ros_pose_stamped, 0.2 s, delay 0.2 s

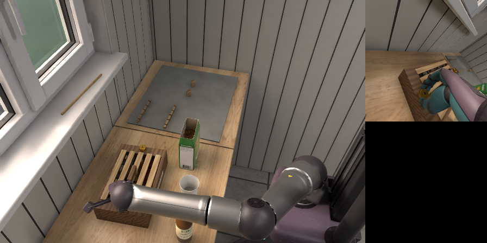R 654 213 104, 1 0 -100, 62 -79 0, 19, tips 15 28 124, 24 62 125, 7 64 126, -10 43 56, -22 42 51. Base. Camera 283 711 1052, 20 -70 -69, -96 -27 -1
pose: {position: {x: 0.6545, y: 0.2134, z: 0.1039}, orientation: {x: -0.945, y: -0.327, z: -0.004, w: 0.000}}
gripper: {position: 0.0194}
thumb: {thumb_x: 0.0148, thumb_y: 0.0284, thumb_z: 0.1238}
index: {index_x: 0.0242, index_y: 0.0618, index_z: 0.1254}
middle: {middle_x: 0.0069, middle_y: 0.0637, middle_z: 0.1258}
ring: {ring_x: -0.0105, ring_y: 0.0426, ring_z: 0.0561}
little: {little_x: -0.0220, little_y: 0.0421, little_z: 0.0510}
base: {forward: 0.0000, left: 0.0000, turn_left: 0.000}

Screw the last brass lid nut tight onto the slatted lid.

pose: {position: {x: 0.6529, y: 0.2126, z: 0.1029}, orientation: {x: -0.999, y: -0.049, z: 0.003, w: 0.001}}
gripper: {position: 0.0043}
thumb: {thumb_x: 0.0152, thumb_y: 0.0399, thumb_z: 0.1209}
index: {index_x: 0.0228, index_y: 0.0550, index_z: 0.1233}
middle: {middle_x: 0.0063, middle_y: 0.0553, middle_z: 0.1226}
ring: {ring_x: -0.0107, ring_y: 0.0428, ring_z: 0.0558}
little: {little_x: -0.0216, little_y: 0.0422, little_z: 0.0511}
base: {forward: -0.0001, left: 0.0001, turn_left: 0.000}
